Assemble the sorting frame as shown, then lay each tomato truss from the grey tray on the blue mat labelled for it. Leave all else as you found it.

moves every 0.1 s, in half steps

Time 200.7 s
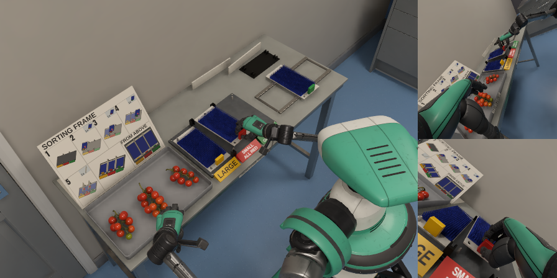C551 R517809505462587532432450554009t516536622i523559625m505559625r488560621l472556609e632811489 L462779386501598517498517402096t515512623i521394624m504394625r487393622l472396602e519748298

R494504492
hold
Rt500520492i498485494
hold
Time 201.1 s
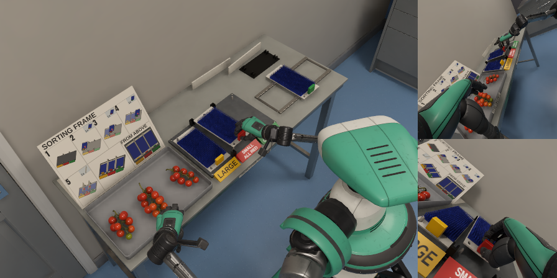C551 R516810504461587532432450554009t516535623i522559625m504559624r488559621l472556609e631811488 L462779386501598517498517402096t515512623i521394624m504394625r487393622l472396602e519748298

R500498500500500500500
hold
hold
R502502498504504501500
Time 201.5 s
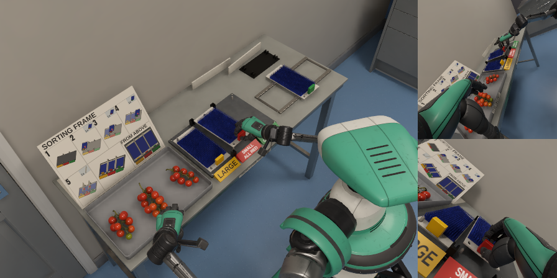C551 R516810504462587532432451554009t516535623i522559625m504559624r488559621l472556609e631811488 L462779386501598517498517402096t515512623i521394624m504394625r487393622l472396602e519748298

R501508496506508501500
R499512494505506503500
R499514496
R500510498
